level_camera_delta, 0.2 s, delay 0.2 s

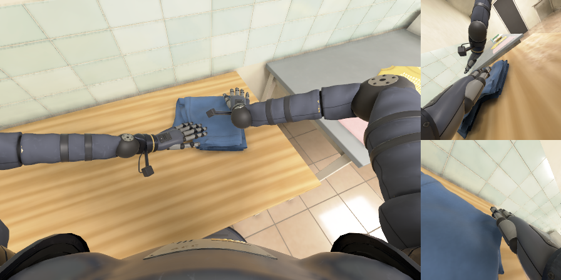R 99 570 509, 2 96 29, 8 -29 95, 29, tips 56 104 74, 27 143 97, 4 153 102, -17 145 97, -40 123 85. L -94 578 331, 33 93 19, -80 38 -46, 29, tips 55 -104 74, 27 -144 97, 5 -153 102, -18 -145 98, -40 -123 85. Base. Head 0 57. Camera 1418, 0 84 54, 100 0 0

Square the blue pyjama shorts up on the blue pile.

R492530501502501500501t500500500i500499500m499501500r500500500l500501499 L515533500502502497499t500500500i500501501m500500500r500500500l500500500
